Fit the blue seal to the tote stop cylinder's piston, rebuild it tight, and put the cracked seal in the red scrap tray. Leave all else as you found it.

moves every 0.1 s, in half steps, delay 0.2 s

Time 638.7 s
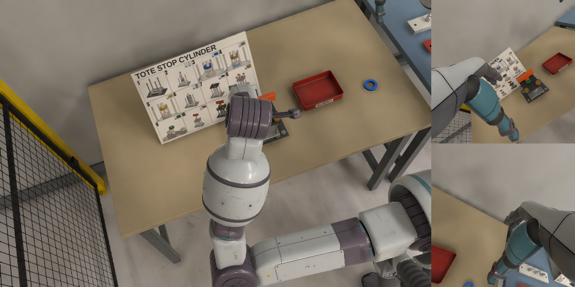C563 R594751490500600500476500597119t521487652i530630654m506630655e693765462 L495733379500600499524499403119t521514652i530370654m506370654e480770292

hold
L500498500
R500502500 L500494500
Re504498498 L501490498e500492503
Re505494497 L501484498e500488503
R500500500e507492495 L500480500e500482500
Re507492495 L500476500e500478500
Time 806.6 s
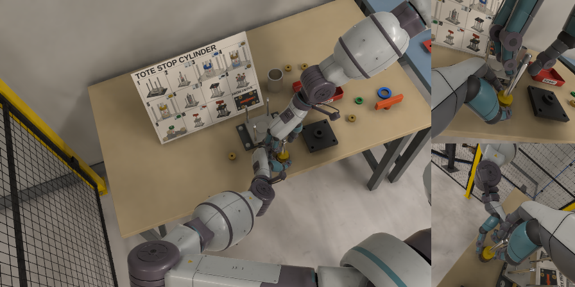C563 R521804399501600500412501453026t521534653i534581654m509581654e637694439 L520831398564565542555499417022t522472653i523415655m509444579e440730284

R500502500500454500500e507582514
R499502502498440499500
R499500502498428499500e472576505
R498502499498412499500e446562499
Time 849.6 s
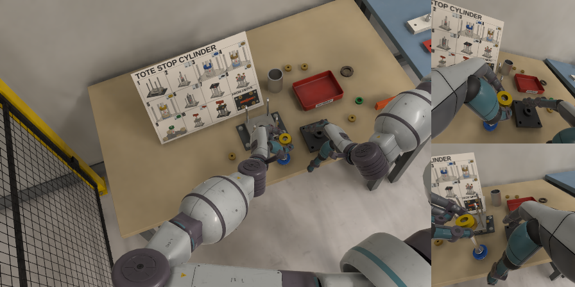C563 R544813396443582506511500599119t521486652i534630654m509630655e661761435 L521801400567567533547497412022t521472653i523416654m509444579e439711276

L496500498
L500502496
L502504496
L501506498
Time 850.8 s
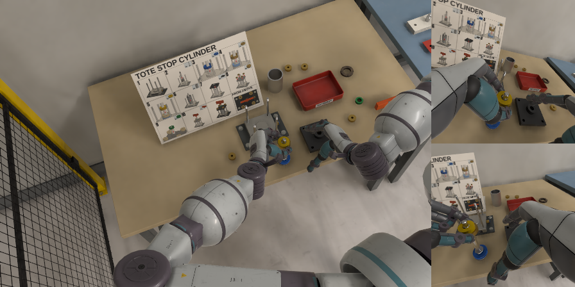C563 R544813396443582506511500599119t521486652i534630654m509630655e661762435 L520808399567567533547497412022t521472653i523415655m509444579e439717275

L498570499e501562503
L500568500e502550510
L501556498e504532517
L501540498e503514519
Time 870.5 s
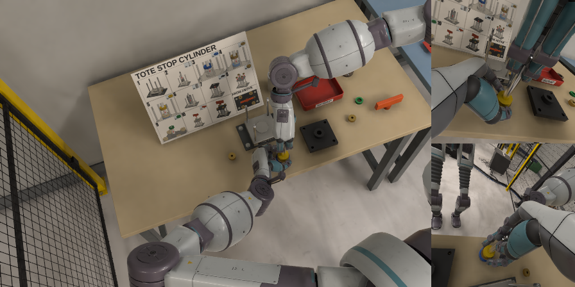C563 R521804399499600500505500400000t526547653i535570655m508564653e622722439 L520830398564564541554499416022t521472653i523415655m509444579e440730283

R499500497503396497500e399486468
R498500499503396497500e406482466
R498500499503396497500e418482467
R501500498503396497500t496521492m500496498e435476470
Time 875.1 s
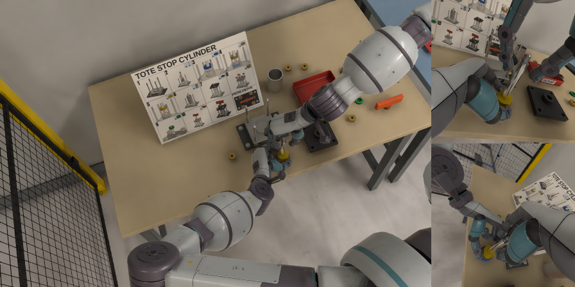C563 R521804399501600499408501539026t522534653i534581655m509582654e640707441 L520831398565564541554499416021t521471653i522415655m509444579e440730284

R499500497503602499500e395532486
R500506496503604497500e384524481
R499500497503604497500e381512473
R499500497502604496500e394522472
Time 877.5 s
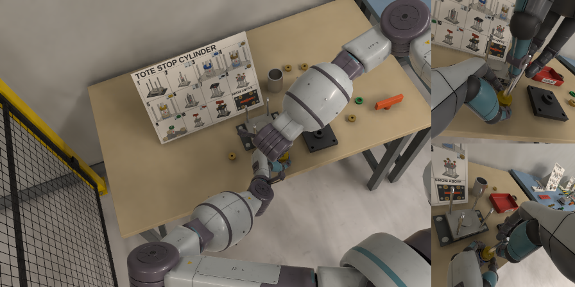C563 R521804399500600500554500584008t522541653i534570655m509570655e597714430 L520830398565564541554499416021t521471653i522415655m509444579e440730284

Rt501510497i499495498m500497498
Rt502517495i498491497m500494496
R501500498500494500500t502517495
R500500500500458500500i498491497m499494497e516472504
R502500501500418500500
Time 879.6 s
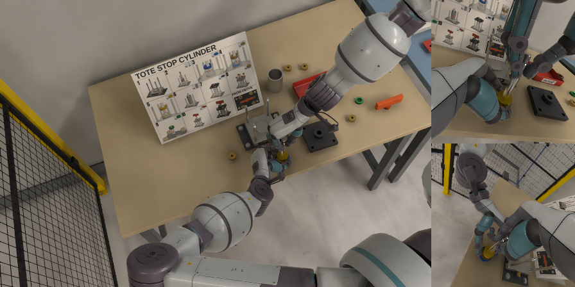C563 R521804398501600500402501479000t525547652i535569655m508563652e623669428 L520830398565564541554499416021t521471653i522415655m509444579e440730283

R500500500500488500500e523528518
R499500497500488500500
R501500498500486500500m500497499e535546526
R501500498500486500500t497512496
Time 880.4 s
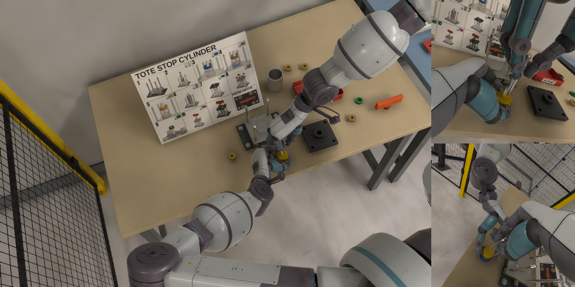C563 R521804399500600501408501461000t526546652i535569655m508563652e634686436 L520831398564564541555499416021t521471653i522415655m509444579e440730283

R501500498500486500500
R500500500500488500500
R500500500500488500500
R501500498500474500500
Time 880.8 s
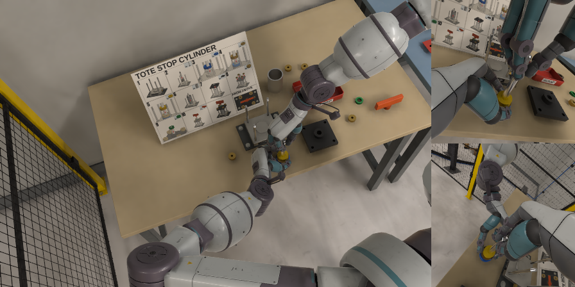C563 R521804399501600500412501452000t526546652i535569655m508563652e638694439 L520830398564564541555499416021t521471653i522415655m509444579e440730283

R500500500500452500500e509586515 L500500500
R502500501498438499500t497513496e495586511
R500500500498424499500
R498500499500410500500t497515494i496488495m500497498e440564498
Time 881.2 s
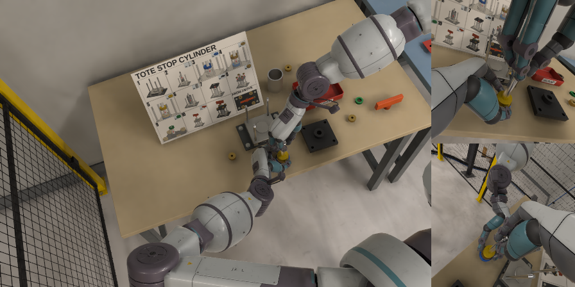C563 R521804399500600501427501431000t526546652i535569655m508563652e639709441 L520830398564564541555499416021t521471653i522415655m509444579e440730283

R496500498501400498500t497517493i496487495m500496497
R497500497501398498500t498518493i496486495m500495498e400526484
R499500497502396496500
R498500499502396496500m500496498e394500472
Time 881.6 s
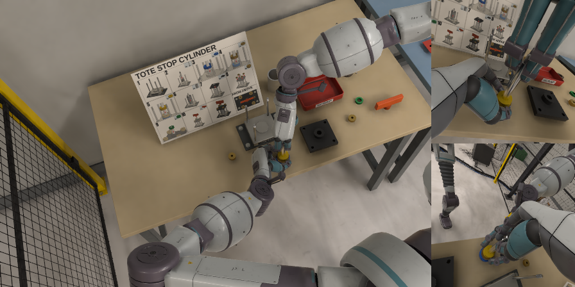C563 R521804399499600500486500401000t527547652i535570655m508562651e625721440 L520830398564564541555499416022t521472653i523415655m509444579e440730283

R498500499502396496500e396492469
R498500499503396497500e401486467
R499500497503396497500e411468464
R499500497505396498500e423458465
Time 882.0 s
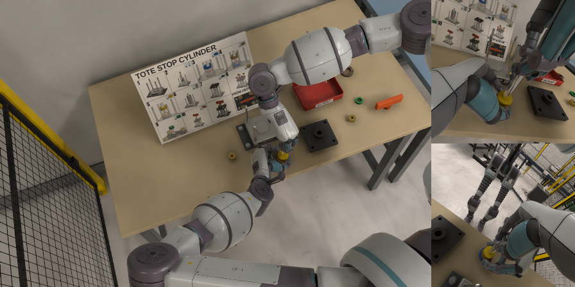C563 R521804399499600499566500425000t528547652i535569655m508560651e605721434 L520830398565564541554499416022t521472653i523415655m509444579e440730283

R498500499505396498500e437462469
R500500500505396498500e452470475
R500500500503420499500
R500500500503460499500
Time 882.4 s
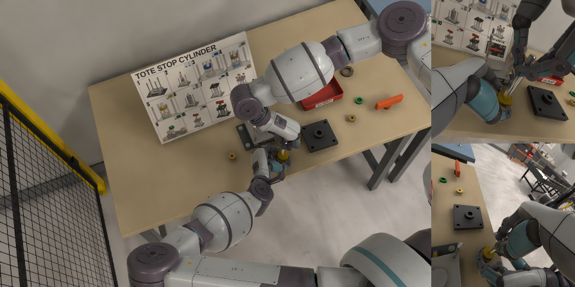C563 R521804398499600499598500483000t529548652i535570656m508560651e592714428 L520831398565564541554499416022t522472653i523415655m509444579e440730283

L499500502
hold
hold
R500498500t495515494i497488495m500499499
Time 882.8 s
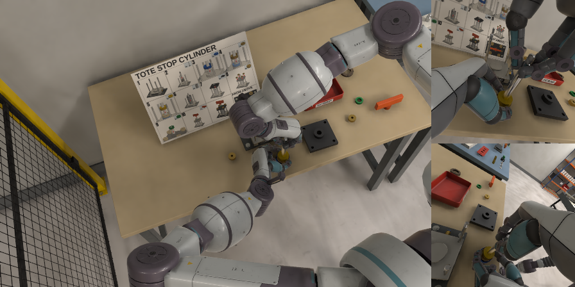C563 R521804399500600500600500510000t529548652i535570656m508561651e591713427 L520831398565564541554499416022t522472653i523415655m509444579e440730283

Rt494504498i498498498m500508501 L497498501
Rt493492501i499509500m501517503
Rt493487502i500511500m501517503 L500498500
R500498500t496486502i499508499m501518504
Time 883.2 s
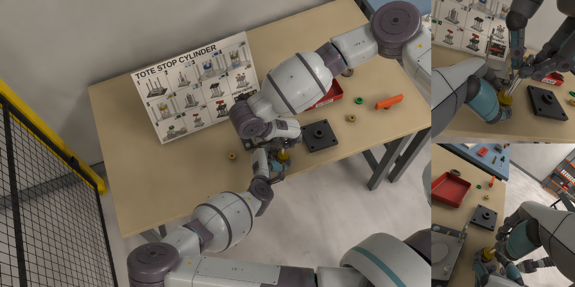C563 R521804399500600500600500510000t527548651i535572655m508564651e591712427 L520830398565564541554499416022t522472653i523415655m509444579e440730283

R498500499500508500500t499493501i499504499e496498498
R498500499500542500500i499501499m500503500e506506502
R500500500500580500500m500499500
R501500503500600500500e541524522
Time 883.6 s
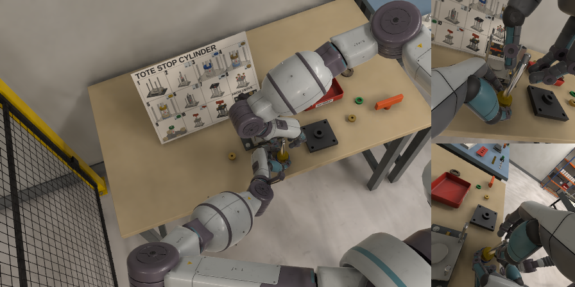C563 R521804398500600500600500497027t521535653i534582654m509583655e591713427 L520831398565564541554499416022t521472653i522415655m509444579e440730283

R502506501498604499500m500499500
R499498502499604502500e567516531
R502498501499604502500
R502498501499604502500e588508533
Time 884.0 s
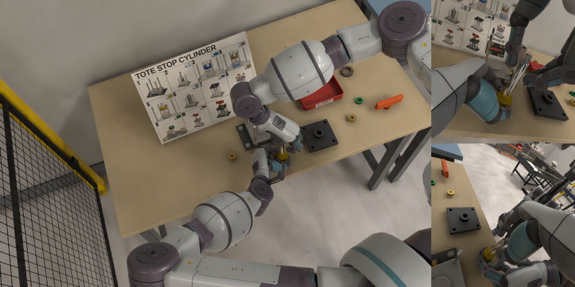C563 R521804398501600501577500437026t522535653i534582654m509582655e601717432 L520831398565564541554499416022t521472653i522415655m509444579e440730283

R502502501497604501500e598500531
R501498503497604503500
R502500501498604504500e607488524
R502502501498604504500e597472517
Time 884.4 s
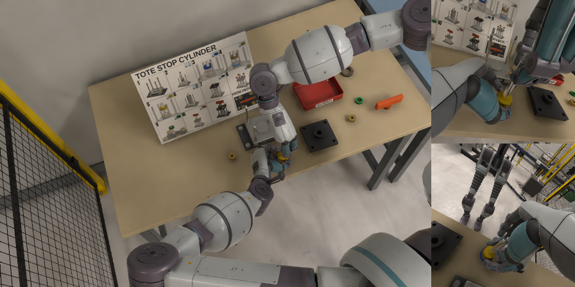C563 R521804399502600502512501401026t522535653i534582654m509582655e620717439 L520830398565564541554499416022t521472653i522415655m509444579e440730283

R500498500498602504500e583452509
R501496498498588504500
R501496498500574504500e537424494
R501500498500566504500
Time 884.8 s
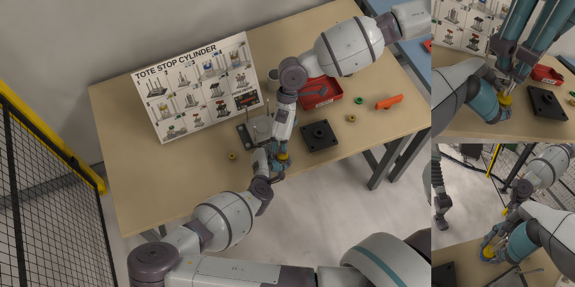C563 R521804399502600501435502424026t522535653i534582654m509582655e636707441 L520830398565564541554499416022t521472653i522415655m509444579e440730283

R501498498500546504500e491414481
R502498496499524502500
R500498500499514502500
R499500502500512500500
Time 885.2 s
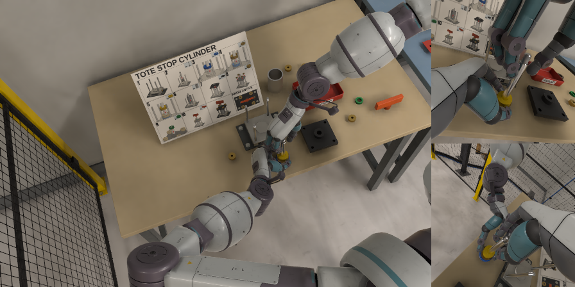C563 R521804398501600500414501449026t522535653i534582654m509582655e635691438 L520831398565564541554499416022t521472653i522415655m509444579e440730283

R503502499500512500500
R501500498502512501500
R499498497502512501500
R498498499502512501500
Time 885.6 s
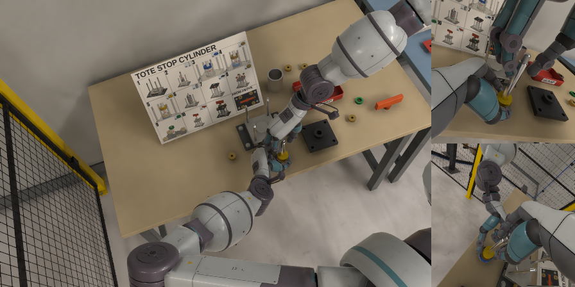C563 R521804399501600500409501459026t522535653i534582654m509582655e632683435 L520831398565564541554499416022t521472653i522415655m509444579e440730283

R500500500500512500500
R500500500500512500500
R502500501500512500500e455442463
R503500497501510498500e476468479
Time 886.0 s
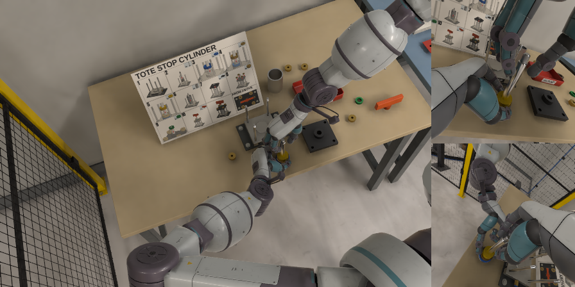C563 R521804398501600500406501466026t522535653i534582654m509582655e624672429 L520831398565564541554499416022t521472653i522415655m509444579e440730283

R505500493499510497500e510508507
R502500501500512500500e530530521
R499500506502514501500e537540526
R499500502502514501500
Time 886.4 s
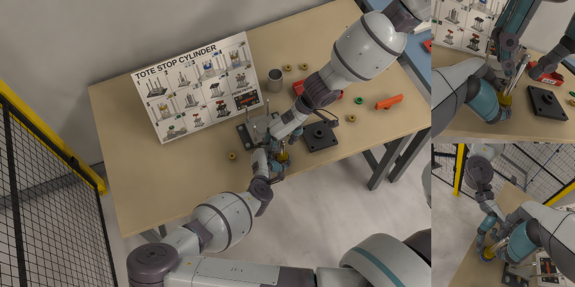C563 R521804398502600499403502474026t522535653i534582654m509582655e625671429 L520830398565564541554499416022t521472653i522415655m509444579e440730283

R498498499500518500500
R498500499500536500500
R500500500502556501500
R503500503501568503500e536598528 Le499500497
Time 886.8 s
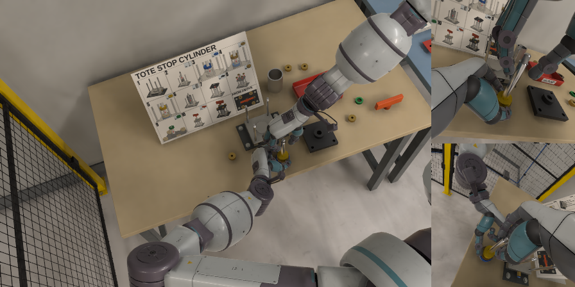C563 R521804398502600499400502492026t521535653i534582654m509582655e634685436 L520830398565564541554499416022t521472653i522415655m509444579e440730283

R501498503501580503500
R498498499502592501500e465558507
R497500497503600499500e427542497
R497500497504602500500e403530489
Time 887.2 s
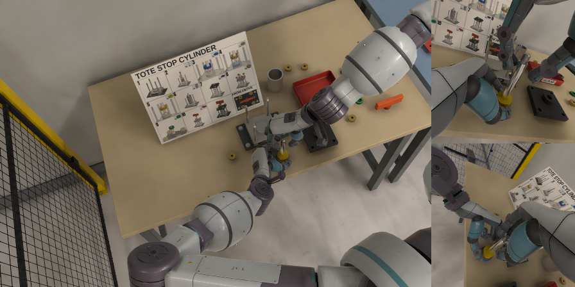C563 R521804399501600498413502549026t522535653i534582654m509582655e636703440 L520830398565564541554499416022t521472653i522415655m509444579e440730283

R500504496503602497500
R501502498503602497500e390532477
R502502496503602497500
R500500496502602494500e401534471
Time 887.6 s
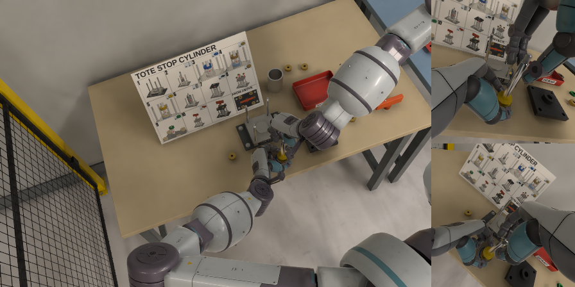C563 R521804399499600498471501596026t521535653i534582654m509582655e617710438 L520831398565564541554499416022t521472653i522415655m509444579e440730283

R500502496501604494500e404508466
R500500496502598494500e416494467
R500500496502564494500e447492477
hold
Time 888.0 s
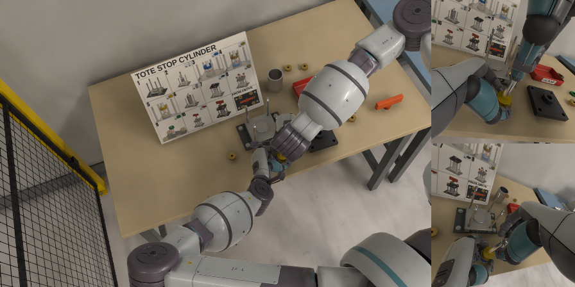C563 R521804399499600499544501590026t522535653i534582654m509582655e600714432 L520830398565564541554499416022t521472653i522415655m509444579e440730283

R501498498501504498500
hold
hold
hold
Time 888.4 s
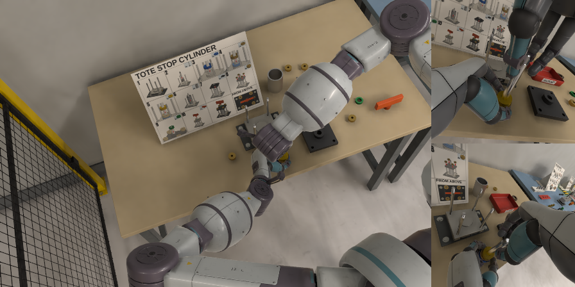C563 R521804399500600500554500584026t521535653i534582654m509582655e597714430 L520830398565564541554499416022t521472653i522415655m509444579e440730283

hold
hold
L499496497
hold
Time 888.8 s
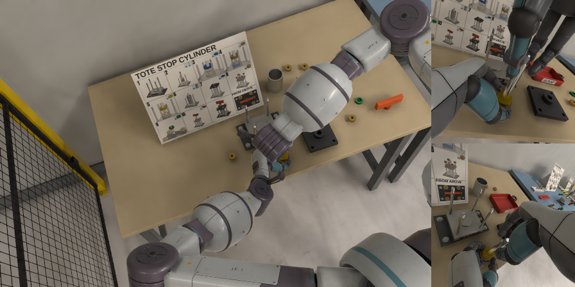C563 R521804398500600500554500584026t521535653i534582654m509582655e596714430 L520831398565564541554499416022t521472653i522415655m509444579e440730283

hold
Lt504475493i503521494
hold
hold
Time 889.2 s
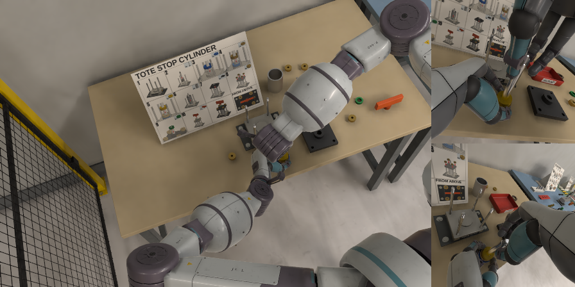C563 R521804398500600500554500584026t521535653i534582654m509582655e596714430 L520830398565564541554499416022t521472653i522415655m509444579e440730283

L500498500
hold
R500502500t500503500i500498501m500497500
Rt500505500i500496501m500495500
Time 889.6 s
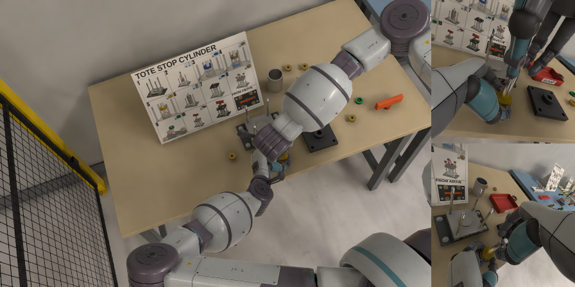C563 R521804398500600500554500584026t521535653i534582654m509582655e596714430 L520830398565564541554499416021t521471653i522414655m509444579e440730283

R500502500t500505500i500495500m500495500
Rt500505500i500493500m500495500
Rt500505500i500494500m500495500
Rt500505500i500494500m500495500
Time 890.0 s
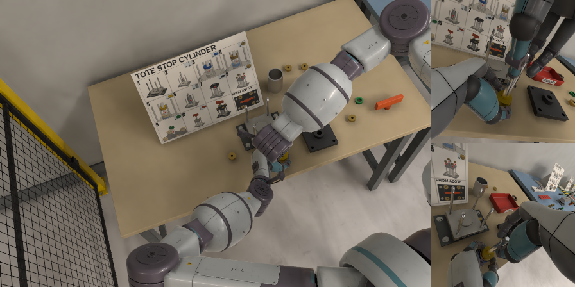C563 R521804399500600500554500584014t522541653i534575655m509575655e596714430 L520830398565564541554499416021t521471653i522414655m509444579e440730283

Rt500505500i500493500m500494500
Rt500499500i500498500m500494500
Ri499499499m500494500
Rt501507498i499495498m500499499
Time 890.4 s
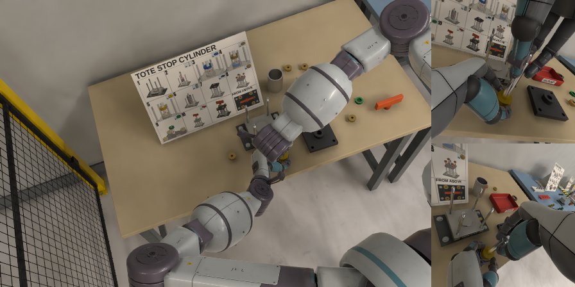C563 R521804399500600500554500584007t521543654i534571656m509569655e596714430 L520830398565564541554499416021t521471653i522414655m509444579e440730283

Rt501517495i498491497m499497497
Rt502521493i498489497m499495496
Rt502519494
Ri498488496
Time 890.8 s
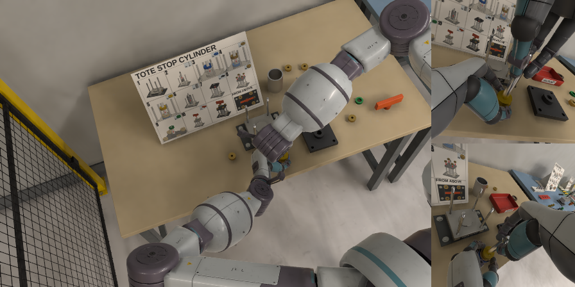C563 R521804399500600500554500584003t521545653i534571655m509567653e596714430 L520830398565564541554499416021t522471653i522414655m509444579e440730283

R500500500498480499500i497487495
R500500500498440499500t502517494e528468510
R502500501500410500500t503519494i497486495
R504498500499398502500t503521492i497485494m500496498e568448520
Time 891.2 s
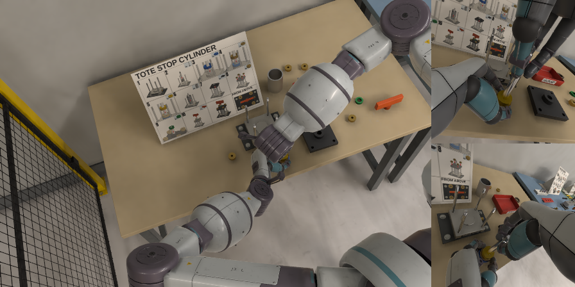C563 R521805399501600499536500593001t521546653i534571655m508565652e599711431 L520831398565564541555499416021t522471653i522414655m509444579e440730283

R504500500499396502500t503523492i496484494m500495498
R503498499499396502500e594462525 Lt502477494i503523494
R503500499497396501500e600468521
R502498501497396501500
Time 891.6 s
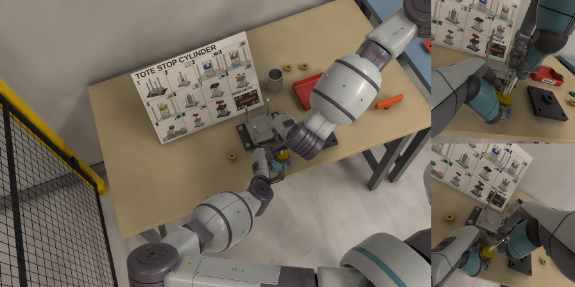C563 R521805398502600500453500588001t521547653i535571656m509565653e614702436 L520831398565564541554499416021t522471653i522414655m509444579e440730283

R502498501497396503500e602474515
R504504500495396502500e582468507
R502498501497404503500e553446494
R499498502497418503500
